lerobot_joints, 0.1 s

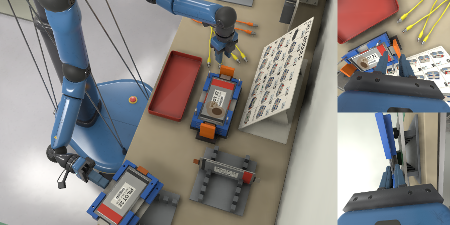R joints 92 -3 61 -82 79 -33, 283 -544 83, 96 -27 1, 0 -1 -100, 12. L joints -20 23 86 0 -106 -16, 551 48 174, 5 -1 -100, 59 81 2, 33. Torso joints 802. Base. Camera 704 -1035 1677, -16 46 -87, 95 31 -2
{"right_j1.pos": 92.5, "right_j2.pos": -2.8, "right_j3.pos": 60.6, "right_j4.pos": -82.5, "right_j5.pos": 78.9, "right_j6.pos": -33.3, "right_grip.pos": 12, "left_j1.pos": -19.7, "left_j2.pos": 23.3, "left_j3.pos": 85.9, "left_j4.pos": -0.3, "left_j5.pos": -106.5, "left_j6.pos": -16.5, "left_grip.pos": 35, "t1.pos": 802.0, "forward.pos": 0.0, "left.pos": 0.0, "turn_left.pos": 0.0}

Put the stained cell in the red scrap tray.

{"right_j1.pos": 96.0, "right_j2.pos": -3.5, "right_j3.pos": 61.6, "right_j4.pos": -84.1, "right_j5.pos": 82.1, "right_j6.pos": -32.5, "right_grip.pos": 48, "left_j1.pos": -24.7, "left_j2.pos": 28.6, "left_j3.pos": 73.5, "left_j4.pos": 0.1, "left_j5.pos": -100.8, "left_j6.pos": -32.9, "left_grip.pos": 77, "t1.pos": 802.0, "forward.pos": 0.1, "left.pos": 0.0, "turn_left.pos": 0.0}
